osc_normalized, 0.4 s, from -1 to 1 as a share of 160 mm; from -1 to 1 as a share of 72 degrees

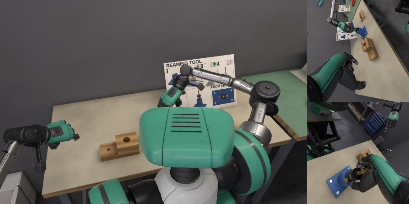R 448 -200 153, -1 -1 -100, -24 97 -1, 50, tips 15 14 124, 21 79 125, 4 79 125, -12 80 122, -27 82 110. L 426 271 229, 49 4 -87, -9 100 0, 41, tips 16 -9 125, 15 -84 126, 7 -44 74, -9 -40 66, -21 -39 60. Base. Camera -217 224 879, 69 -34 -64, -45 -89 0

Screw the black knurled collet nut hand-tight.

[0.015, 0.006, 0.008, 0.012, 0.001, 0.549, -0.05, 0.000, 0.000, 0.000, 0.000, 0.000, 0.000, 0.000, 0.000, 0.000, 0.000, 0.000, 0.000, 0.000, 0.000, 0.000, 0.000, 0.000, 0.000, 0.000, 0.000, 0.000, 0.16, 0.000, 0.000, 0.000, 0.000, 0.000, 0.000, 0.000, 0.000, 0.000, 0.000, 0.000, 0.000, 0.000, 0.000, 0.000, 0.000, 0.000, 0.000]
